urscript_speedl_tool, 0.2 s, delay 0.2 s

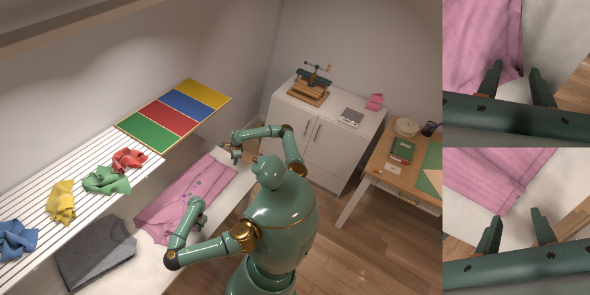R 191 1440 1339, 0 100 -1, -25 1 97, 44. L -22 1502 892, 0 100 -1, 90 0 -43, 41. Base. Camera 2302, 5 70 71, 100 -8 0

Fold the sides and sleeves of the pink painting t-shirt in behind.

speedl(in_tool([0.000, 0.000, 0.000, 0.00, 0.00, 0.00]), a=5) # right
rq_move(154) # right
speedl(in_tool([0.000, -0.002, 0.008, 0.00, 0.00, 0.00]), a=5) # left
rq_move(159) # left
set_base([0.000, 0.000, 0.00])
